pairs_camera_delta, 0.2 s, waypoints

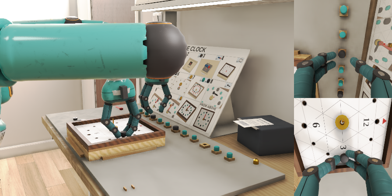R -67 91 846, 7 96 26, 89 -18 43, 10, tips 0 -13 145, 12 14 147, -12 13 146. L 29 37 1108, -6 98 19, 89 -4 46, 30, tips 0 24 146, 12 -23 146, -12 -23 146. Base. Camera 337, -1 -97 -22

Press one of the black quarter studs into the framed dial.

R: position x=+1 y=+0 z=+0 grip=-10 thumb thumb_x=+0 thumb_y=+5 thumb_z=-2 index index_x=+0 index_y=-5 index_z=-2 middle middle_x=+0 middle_y=-2 middle_z=+0 | L: position x=+0 y=+0 z=+0 grip=+1 thumb thumb_x=+0 thumb_y=+0 thumb_z=+0 index index_x=+0 index_y=+0 index_z=+0 middle middle_x=+0 middle_y=+0 middle_z=+0 | base forward=+0 left=+0 turn_left=+0.0
